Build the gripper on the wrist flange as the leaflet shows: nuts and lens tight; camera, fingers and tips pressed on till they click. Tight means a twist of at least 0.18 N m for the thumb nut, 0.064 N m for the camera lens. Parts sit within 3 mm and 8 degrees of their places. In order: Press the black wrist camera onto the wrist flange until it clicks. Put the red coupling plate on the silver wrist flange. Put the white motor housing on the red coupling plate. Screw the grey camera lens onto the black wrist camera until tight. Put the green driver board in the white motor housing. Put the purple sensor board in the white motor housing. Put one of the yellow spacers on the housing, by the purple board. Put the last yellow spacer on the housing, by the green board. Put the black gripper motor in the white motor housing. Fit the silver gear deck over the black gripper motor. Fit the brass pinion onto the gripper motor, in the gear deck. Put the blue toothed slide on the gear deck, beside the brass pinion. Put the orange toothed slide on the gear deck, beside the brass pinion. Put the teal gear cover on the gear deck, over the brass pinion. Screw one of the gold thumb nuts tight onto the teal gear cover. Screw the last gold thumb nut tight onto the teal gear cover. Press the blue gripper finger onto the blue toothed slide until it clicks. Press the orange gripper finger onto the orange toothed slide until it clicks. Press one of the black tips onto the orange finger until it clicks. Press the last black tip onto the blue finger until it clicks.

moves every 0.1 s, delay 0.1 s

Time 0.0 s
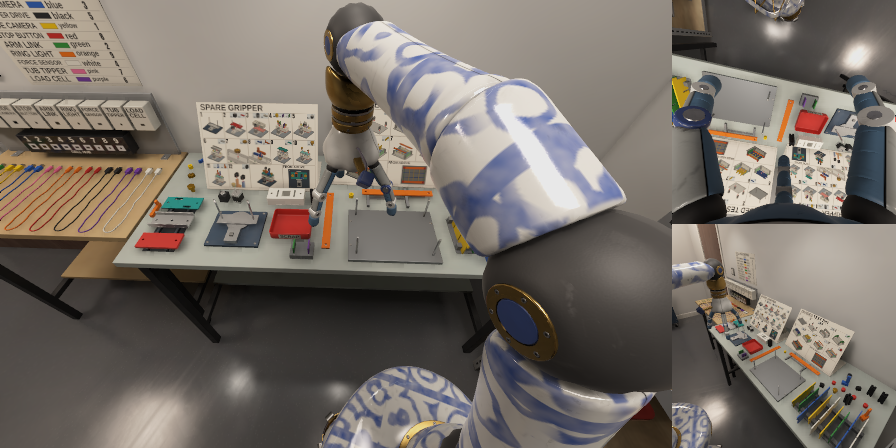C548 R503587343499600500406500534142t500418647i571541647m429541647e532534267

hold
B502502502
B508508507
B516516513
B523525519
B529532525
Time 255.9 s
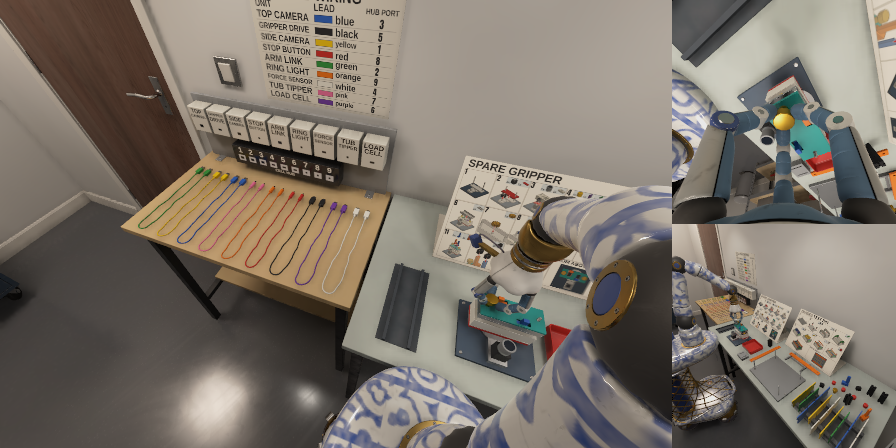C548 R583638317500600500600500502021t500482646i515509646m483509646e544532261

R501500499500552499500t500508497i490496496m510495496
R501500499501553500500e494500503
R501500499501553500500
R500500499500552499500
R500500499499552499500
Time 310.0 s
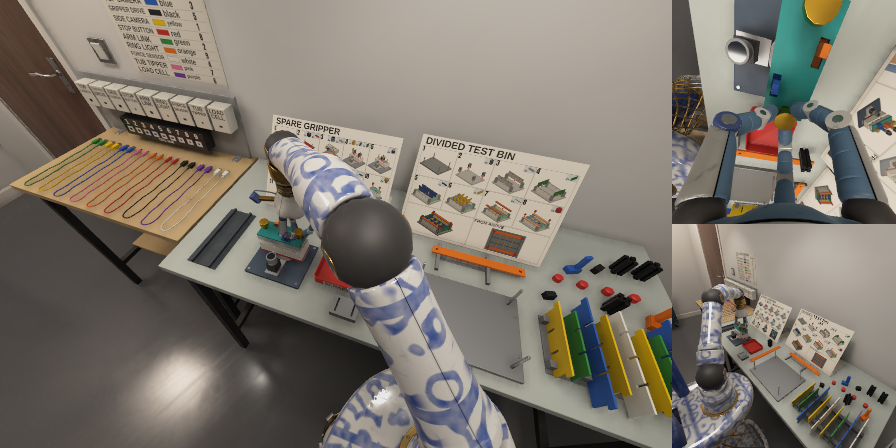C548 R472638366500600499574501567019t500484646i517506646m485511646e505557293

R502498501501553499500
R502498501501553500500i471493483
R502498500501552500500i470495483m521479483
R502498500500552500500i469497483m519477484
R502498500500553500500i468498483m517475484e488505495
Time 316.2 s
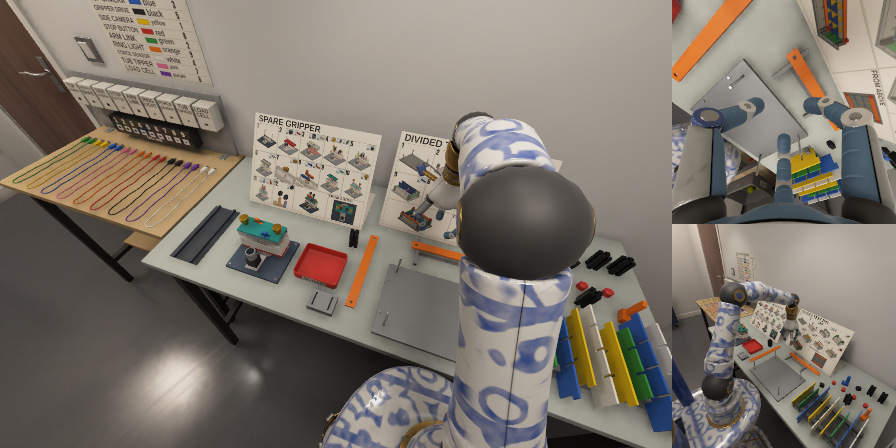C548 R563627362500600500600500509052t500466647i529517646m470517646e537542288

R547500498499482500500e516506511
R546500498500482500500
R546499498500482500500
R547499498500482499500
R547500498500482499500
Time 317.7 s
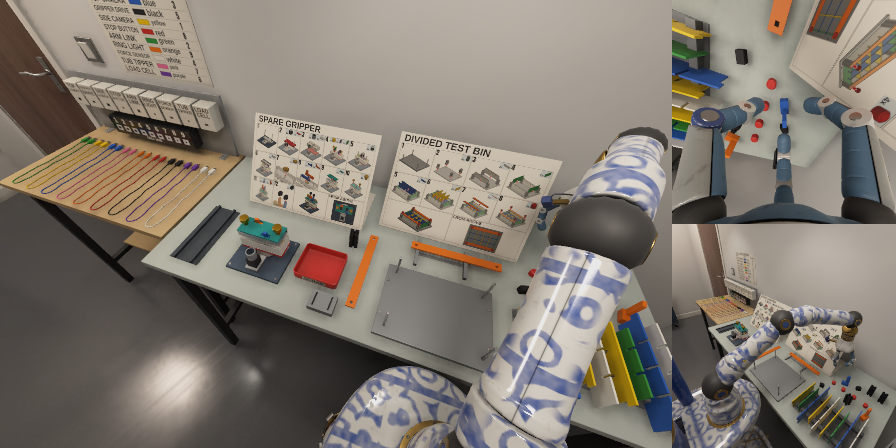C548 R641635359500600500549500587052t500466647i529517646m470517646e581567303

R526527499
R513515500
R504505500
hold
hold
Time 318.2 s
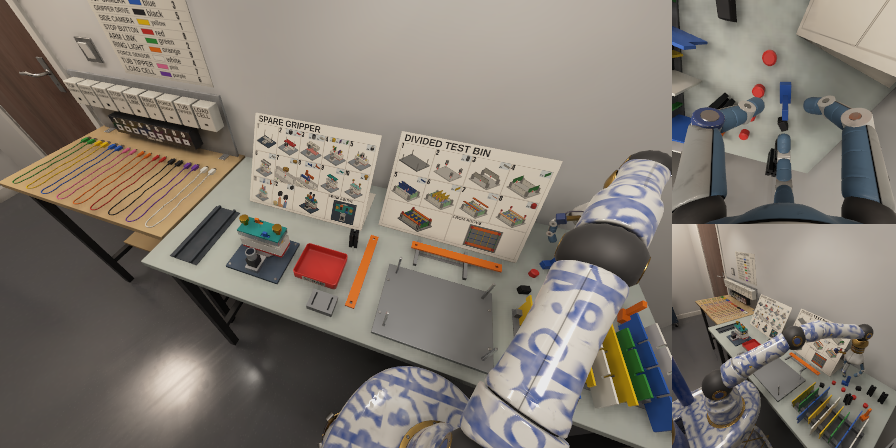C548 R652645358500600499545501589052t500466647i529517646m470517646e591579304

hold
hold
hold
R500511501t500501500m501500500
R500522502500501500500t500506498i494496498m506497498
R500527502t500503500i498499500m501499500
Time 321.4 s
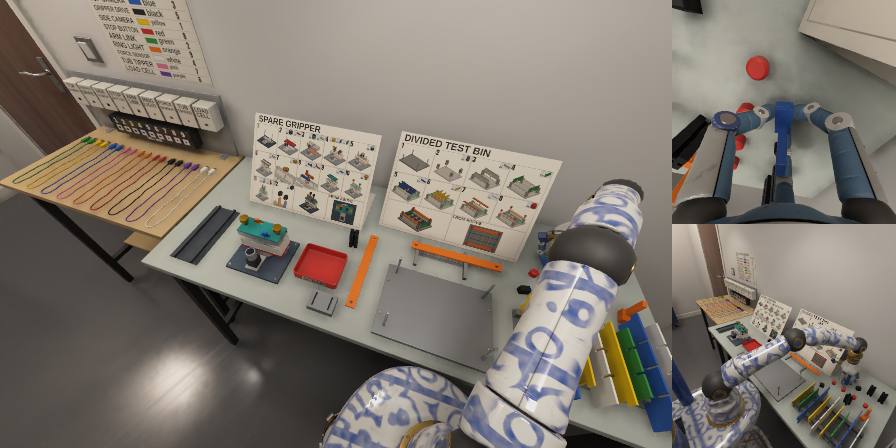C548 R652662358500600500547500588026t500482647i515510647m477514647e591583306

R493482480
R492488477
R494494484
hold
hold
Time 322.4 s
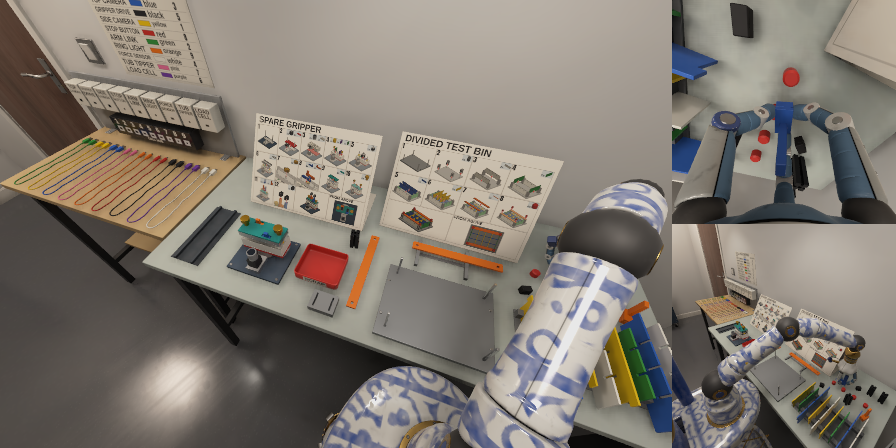C548 R648656349500600500547500588026t500482647i515510647m477514647e586570303

B500522500
B500511499
hold
hold
hold
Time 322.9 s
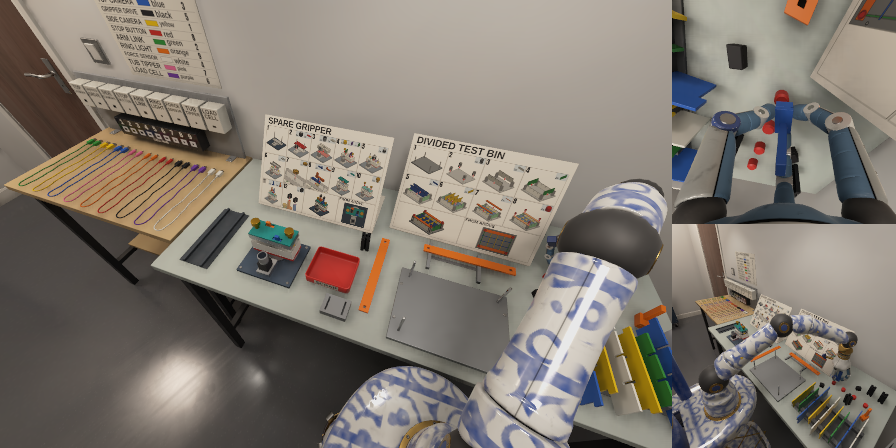C548 R649656349500600500547500588026t500482647i515510647m477514647e585570303

hold
hold
R500482500
R500464500
R499452499500499500500
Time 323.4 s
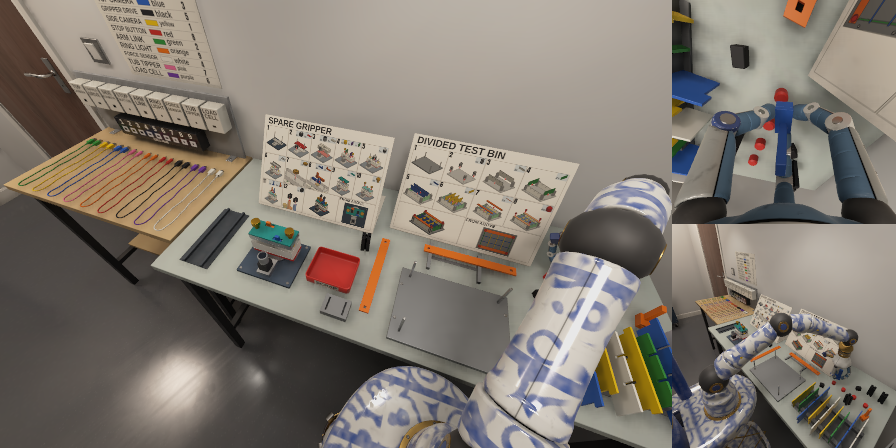C548 R649648349500600500547499588026t500482647i515510647m477514647e585568301

R496450500500498500500
R482456502500497500500
R467468503499495500500
R455483504499493500500
R448494504500492500500
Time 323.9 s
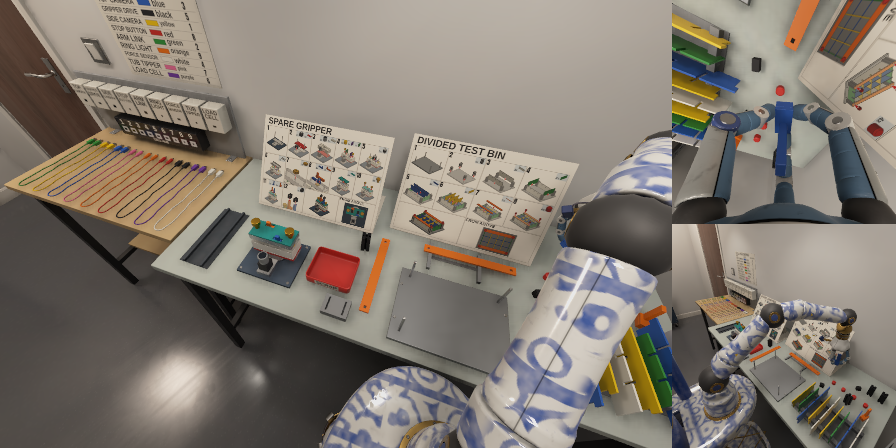C548 R639629350501600500541499591026t500482647i515510647m477514647e579559298

R445499505500490501500
R445499505499489500500
R446500505499489500500
R445500505499489501500
R446499505499488501500
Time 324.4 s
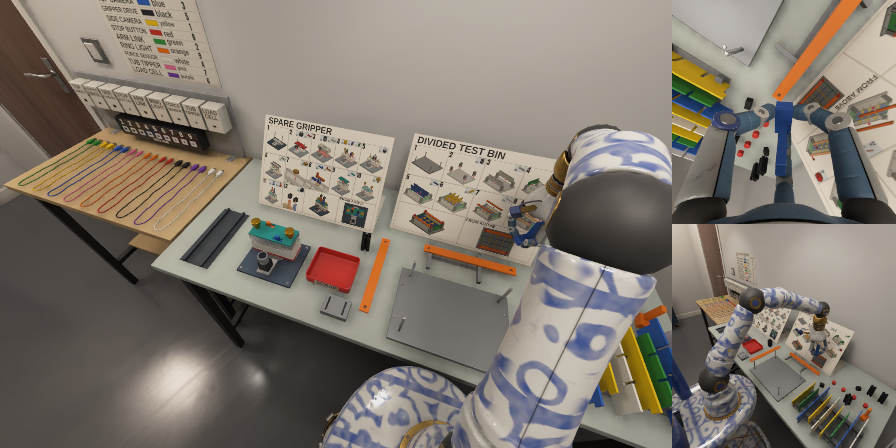C548 R606628353501600500521499598026t500482647i515510647m477514647e559545290

R446499505500488500500
R445500504500489500500
R446500505499489500500
R446499506499488500500
R446499505500488501500
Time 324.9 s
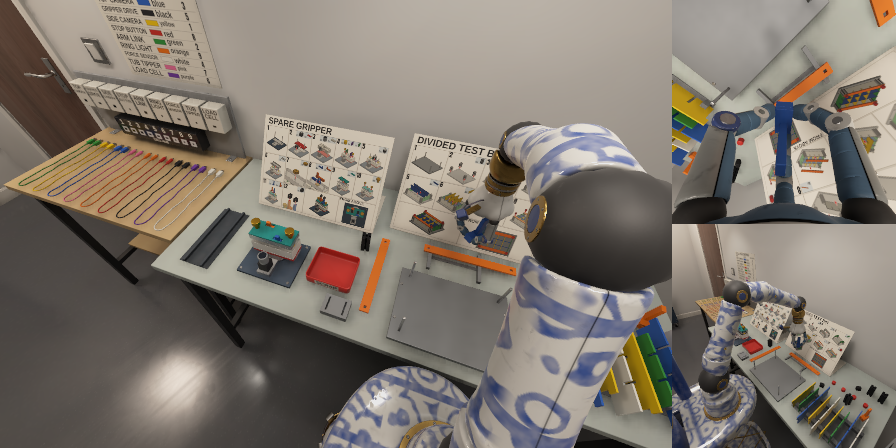C548 R579628356502600500501500600026t500482647i515510647m477514647e550540284

R445500504500488501500
R445500505499489500500e482499498
R445500505499489500500
R446500505500489500500
R447499505500488500500
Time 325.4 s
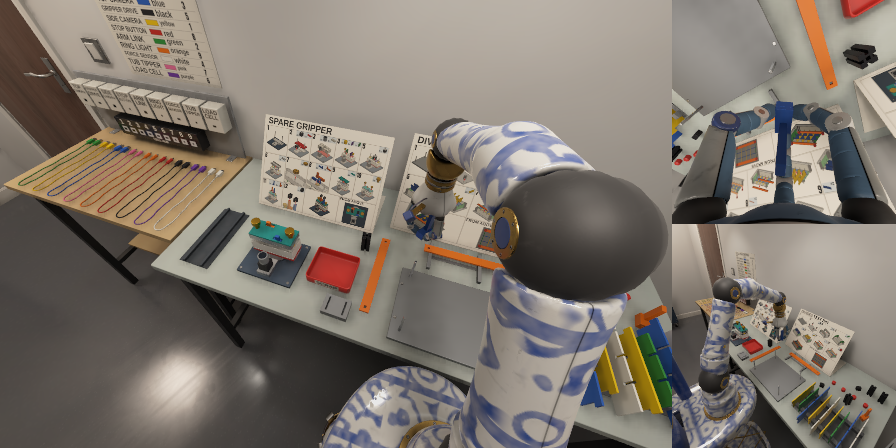C548 R549628358503600500479501598026t500482647i515510647m477514647e541539282

R446499505500488501500
R445500505500489501500
R446500505500489500500
R446500505499488500500
R445500505499488500500
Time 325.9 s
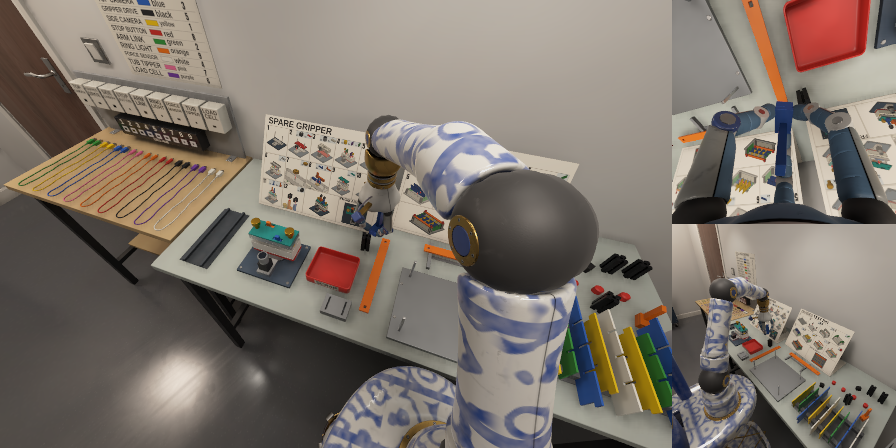C548 R520628361503600500458501591026t500482647i515510647m477514647e533541284

R445500505500489500500
R446500505500489500500
R446500505500489501500
R446500505500490501500
R446500504500491500500
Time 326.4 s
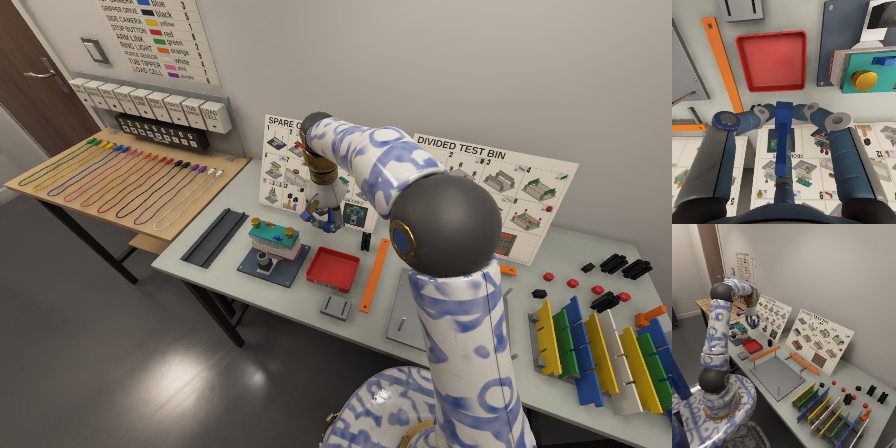C548 R487628364504600499439503579026t500482647i515510647m477514647e520549293

R445500504500493500500
R445500505501495501500
R449503505501496501500
R463514503
R480523502
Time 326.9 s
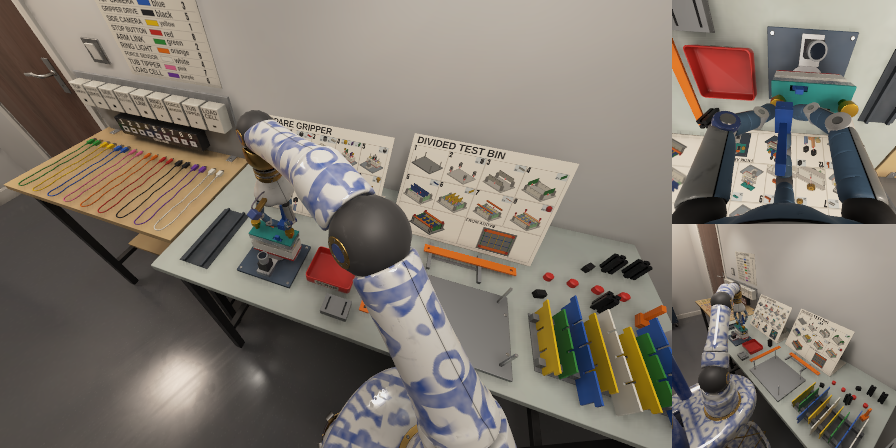C548 R461629367504600500432503573026t500482647i515510647m477514647e507561300

R493517501
hold
hold
hold
hold
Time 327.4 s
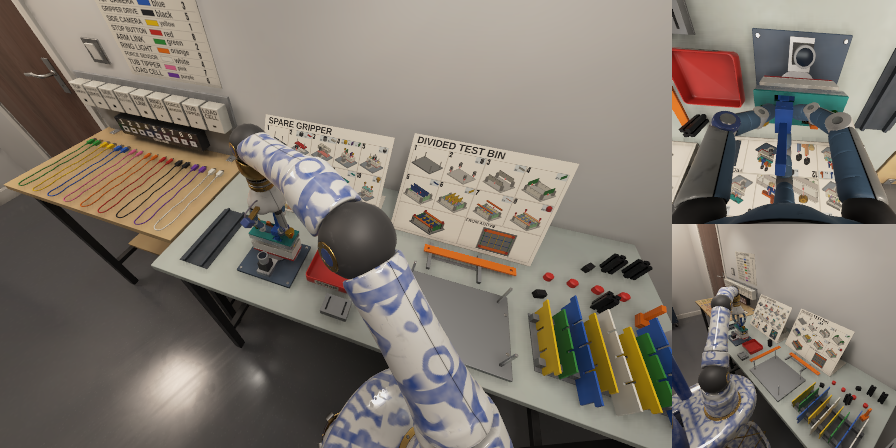C548 R458635367503600500432502573026t500482647i515510647m477514647e504565301

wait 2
R500502499499500500500
R500505499
R501505500
R501504500
R500504499
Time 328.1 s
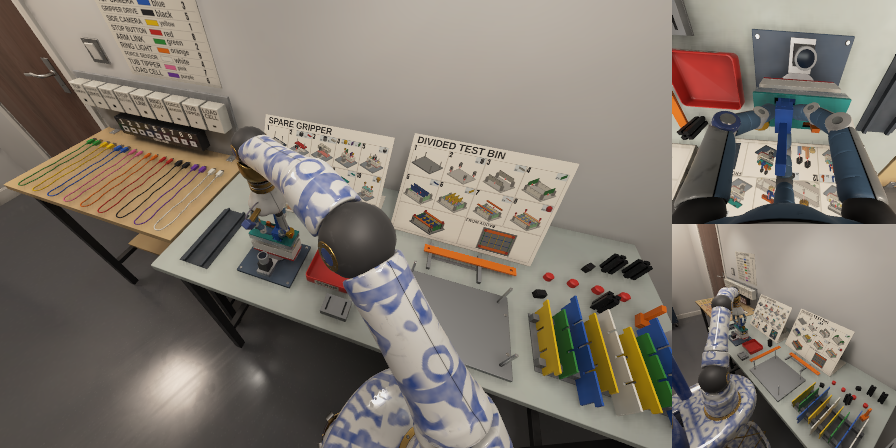C548 R458637367503600499432503573026t500482647i515510647m477514647e504566302

R500505499
R500503500
hold
hold
hold
R500502500
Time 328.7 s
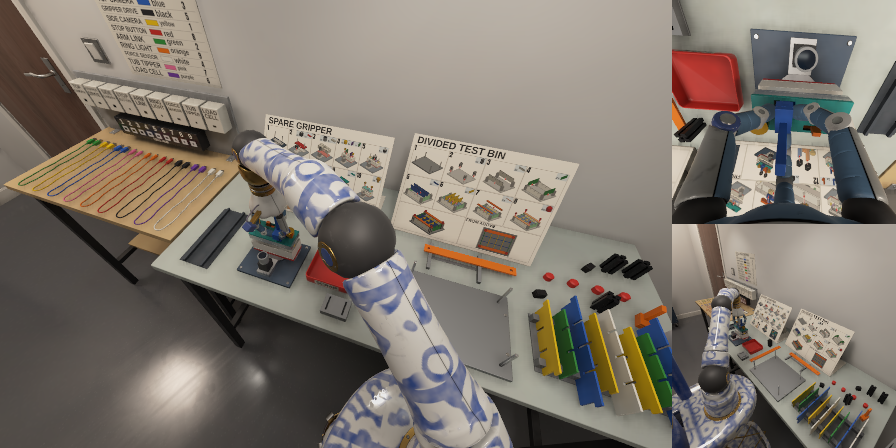C548 R458638367503600499432503573026t500482647i515510647m477514647e504566302

R500505500
R500505500
R500504500
R500504500
R500505500
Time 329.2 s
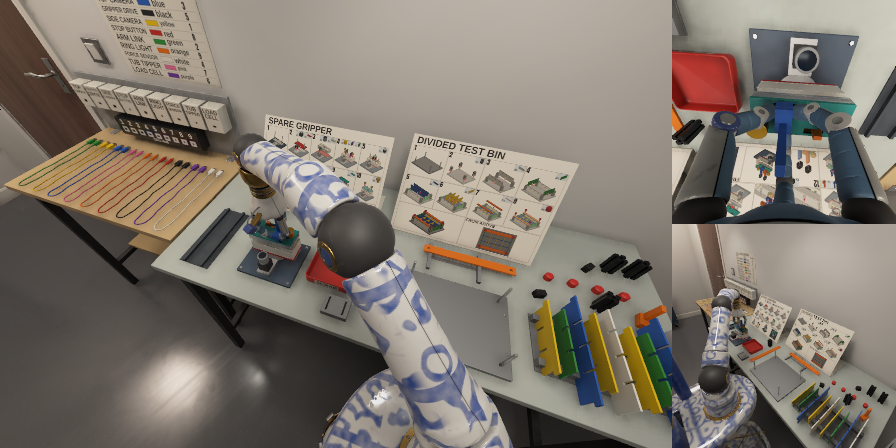C548 R458640367503600499432503573026t500482647i514509646m477514647e504566302

hold
Rt500502500i501499501m500498500
R501502500i502498502m500497500
R501500500t500503499i502497502m500496500
R500498500t500505498i501496500
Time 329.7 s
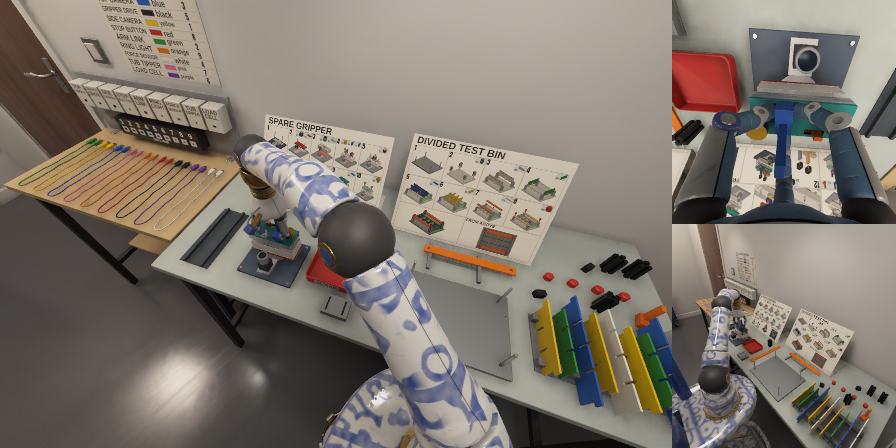C548 R458641367503600499432503573027t500482647i516510648m477513647e504566302

R500498499i499494499m501497499
Rt500506497i497493497m502499499
hold
R500499500
Rt500501500i497499498m501503500
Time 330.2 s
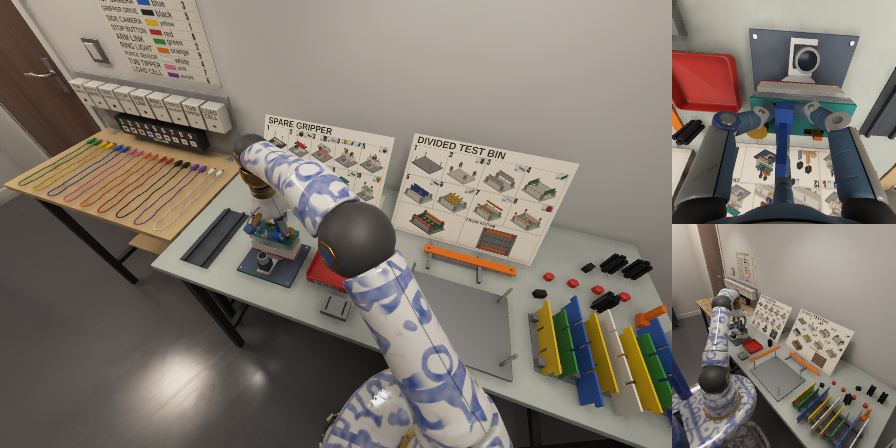C548 R458640367503600499432503573026t500482647i516509648m476512647e504566302

Rt500502499i496498498m503500499
Rt500503499i495497498m504499499
Ri496496498
Rm503498499
hold
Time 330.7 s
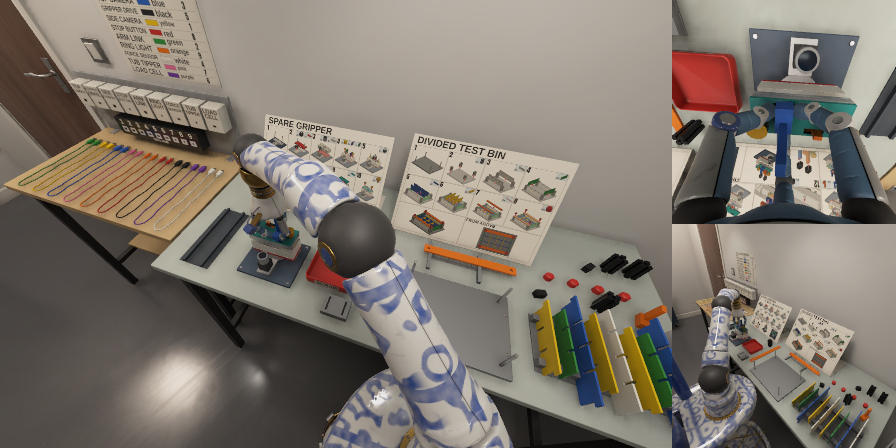C548 R458640367503600499432503573027t500481647i516510647m477513647e504566302

R500497500
R500496500
R500496500
R500496499
R500496499
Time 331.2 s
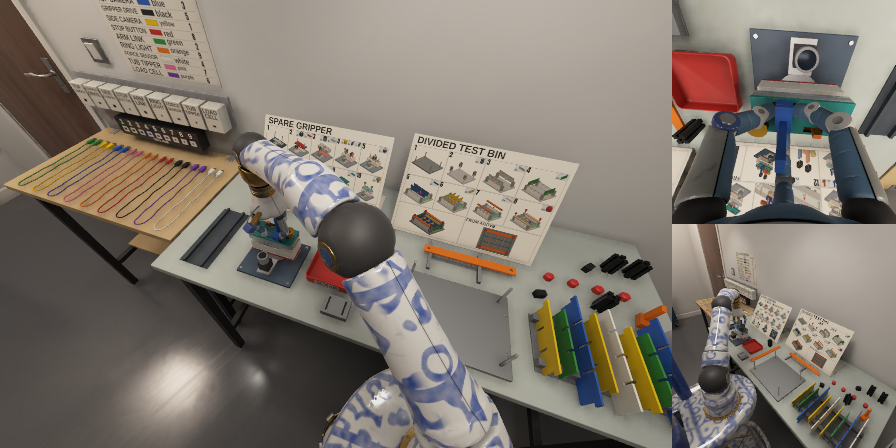C548 R458639367503600499432503573026t500481647i516510647m477512646e504566302

hold
R500497500t500504498i497496498m501498499
hold
hold
hold
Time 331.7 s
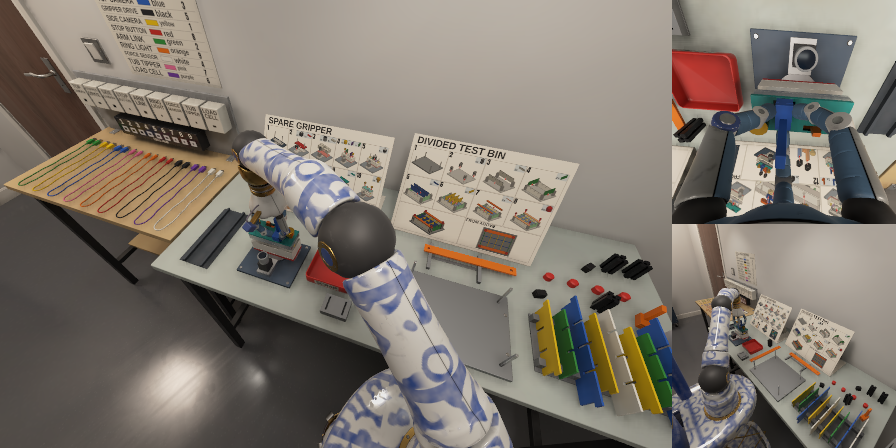C548 R458639367503600499432503573026t500481647i516510647m477511646e504566302

Rt500502499i499498499m501500500
Rt500500501i500500501m500501500
Rt500499500i501500500m499501500
Rt500498500i501501500m498501500
Rt500498499i502501499m498501500
Rt500497500i503501500m497501500
Rt500491499i509505499m493504500
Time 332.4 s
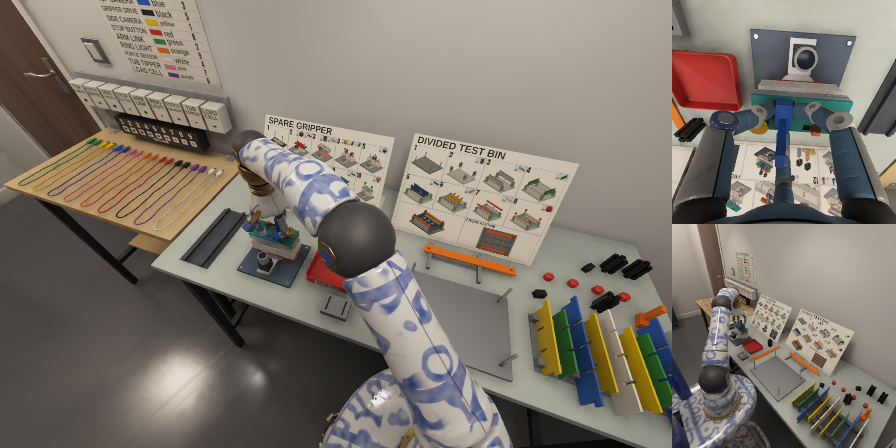C548 R458638367503600499432503573030t500479647i517511647m476513646e504566302

Rm494504500
Rm497503500
Rt500498500i503501500m501501500
R501497500m503499500
R501492500m504498500
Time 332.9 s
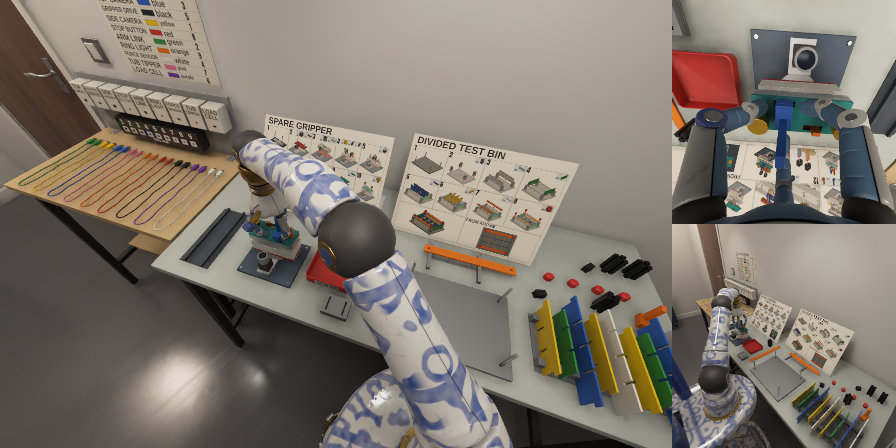C548 R458638367503600499432503573047t500470646i526515646m470517646e504566302

R500483499
R500473499
R500467500
R500467500
R500475500
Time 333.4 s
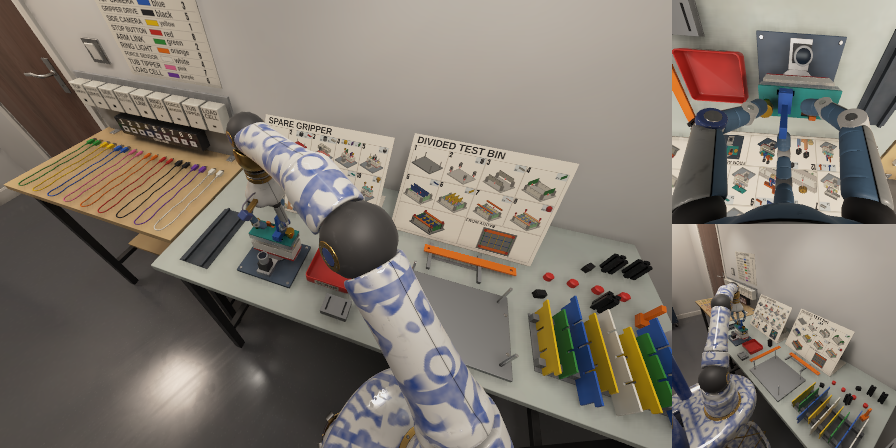C548 R458627367503600499432503573045t500470647i526515647m474515646e504565301

hold
R500498500
hold
hold
hold
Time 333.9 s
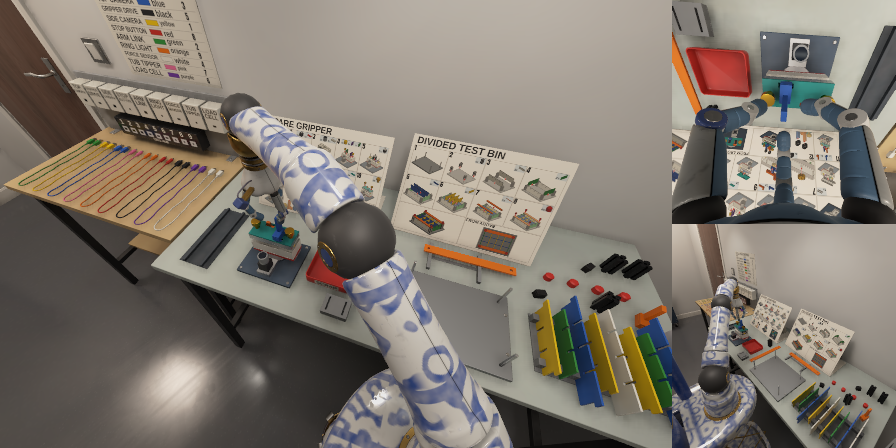C548 R458621367503600499432503573045t500470647i526515647m474515646e504565302

B500499500
B500491500
B500477500
R503498499 B500466500
B500466500
B500477500
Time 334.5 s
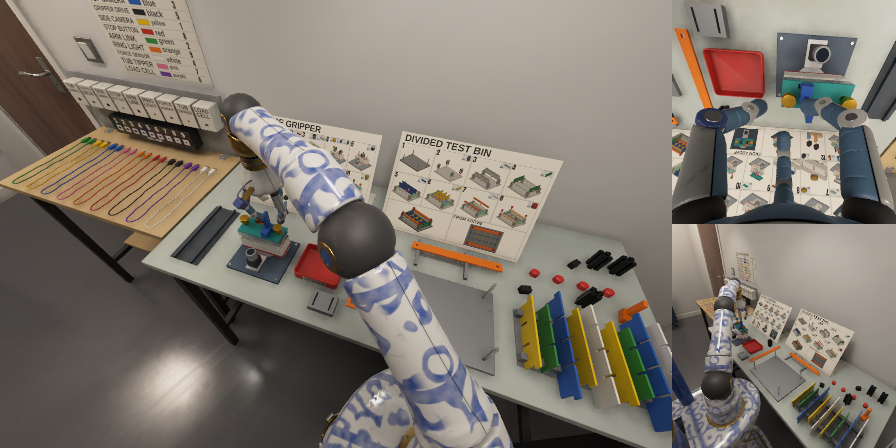C548 R458621367503600499432503573045t500470647i526515647m474515646e501566302

hold
hold
hold
hold
hold
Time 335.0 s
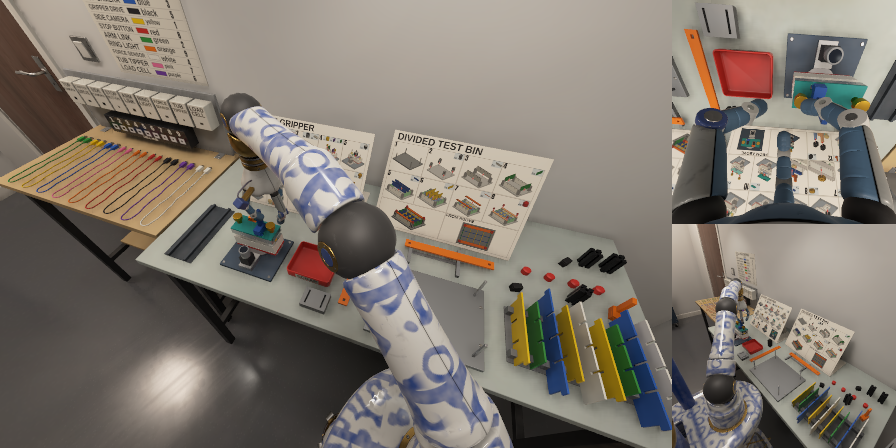C548 R458621367503600499432503573045t500470647i526515647m474515646e504565302

hold
R517500497500501500500t500496500i504502500m496502500
R535500493500502500500
R547498490500504500500m497502500
R551498489500506500500
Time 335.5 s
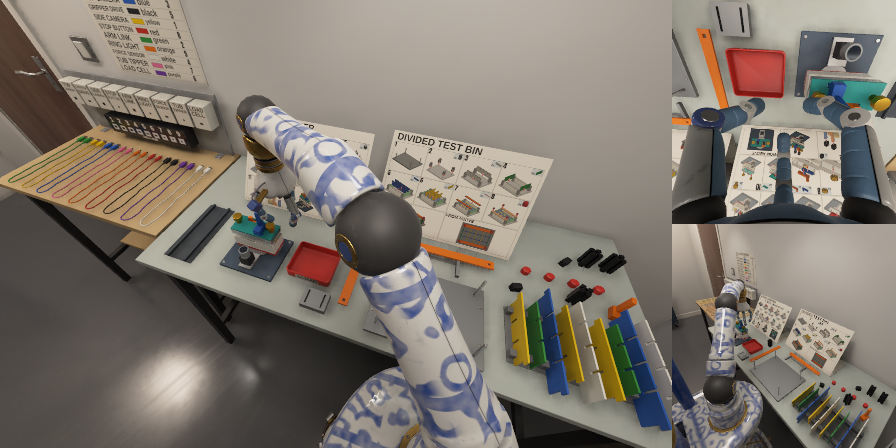C548 R468621365503600499433503574051t500466647i529517647m471516646e509558298

R553499489500509500500
R554499489500511500500
R553499489500514500500
R552499489500517500500
R550499490500518499500
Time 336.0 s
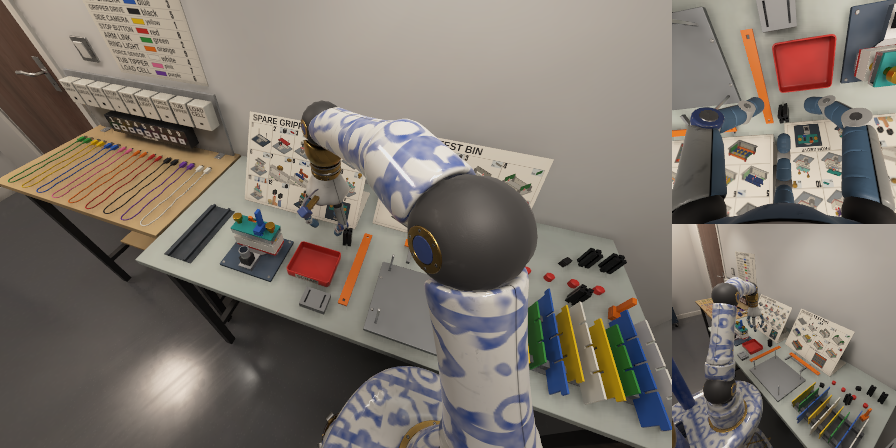C548 R497621359502600500450501587053t500466647i530517647m470517646e525543286

R547499491500518499500
R546500490500518500500
R546500490500519500500
R546499490500519500500
R546499491500518500500
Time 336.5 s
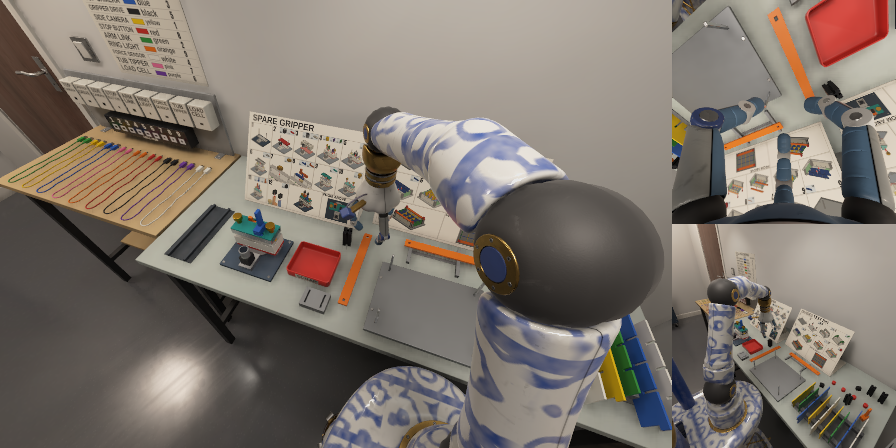C548 R522621353502600500483500599053t500466647i530517647m470517646e534537277

R546500491500518499500
R546500490500518499500
R546500490500519500500
R546499491500519500500
R546499491500518499500
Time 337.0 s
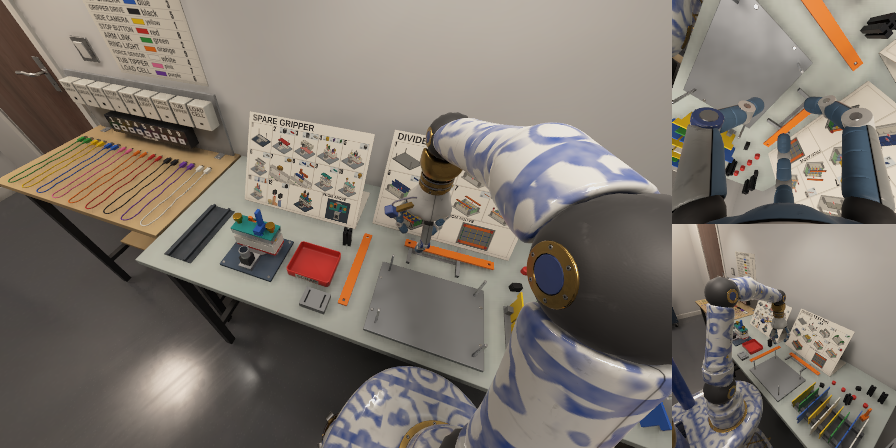C548 R547621348501600500518500598053t500466647i530517647m470517646e541534270

R546499490500518499500
R546500490500518500500
R546500491500519500500
R546500491500519500500
R546500490500518499500
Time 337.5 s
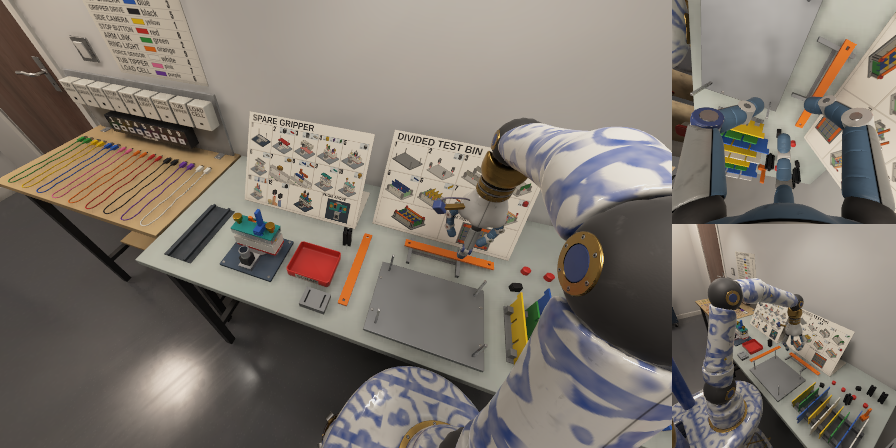C548 R573621343501600499551500586053t500466647i530517647m470517646e545534269

R546500490500518499500
R545500491501518499500
R546500491501518500500
R546499490500518500500
R546500490500519500500e510507515
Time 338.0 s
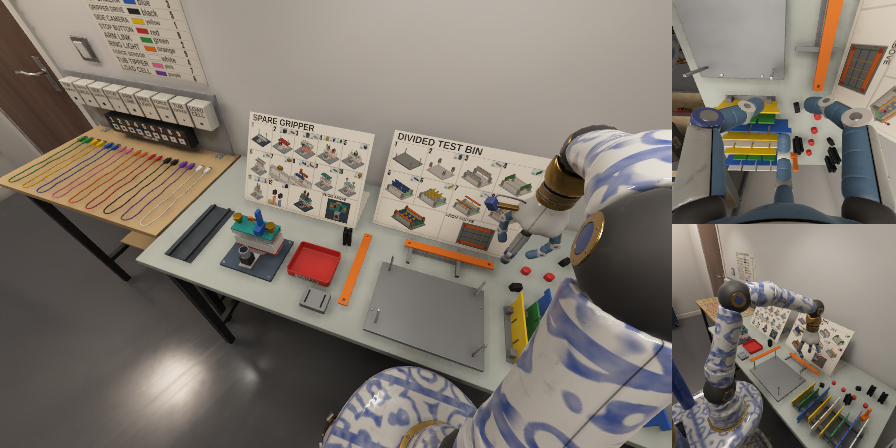C548 R598621338500600500577500563053t500466647i530517647m470517646e551536273

R546500490500519499500
R545500491500518499500
R546500490500518499500
R546500490501518499500
R546500490501519499500
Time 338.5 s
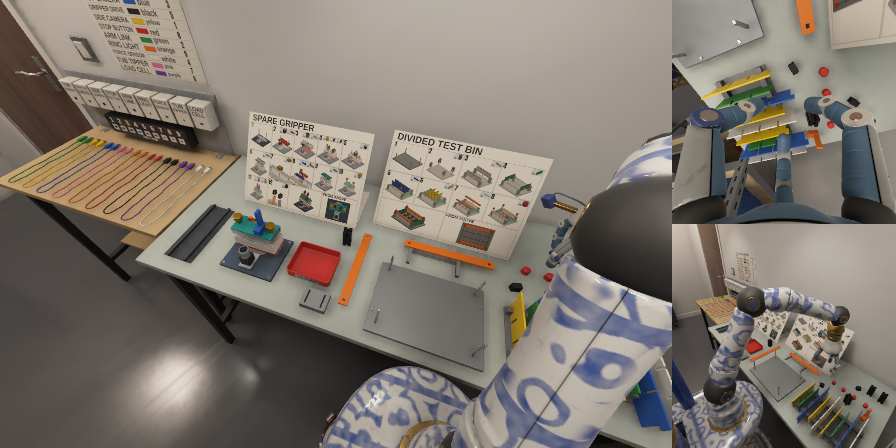C548 R623621332500600499594500533053t500466647i530517647m470517646e559541282

R546503491500519500500
R546507491500518500500
R547512490500517499500
R547517490501516499500
R547523491501514499500
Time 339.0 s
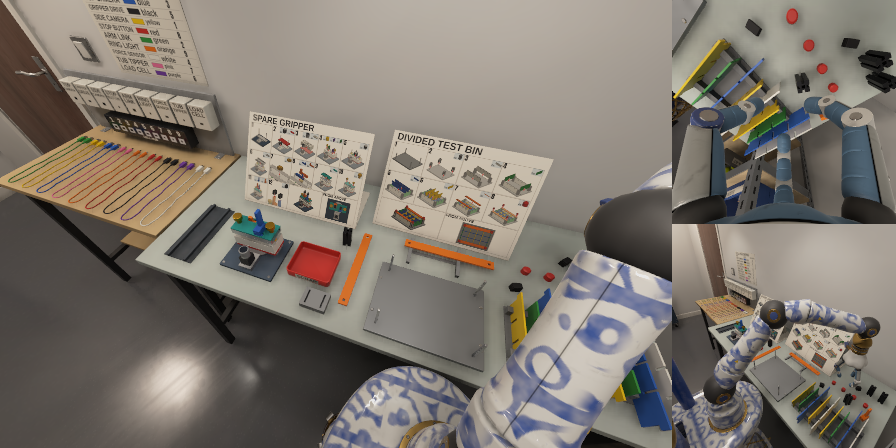C548 R649624327500600499600500499053t500466647i530517647m470517646e574551290

R546528491500512499500
R544530491500509499500
R542531492501506499500
R535530493501503499500
R526527495
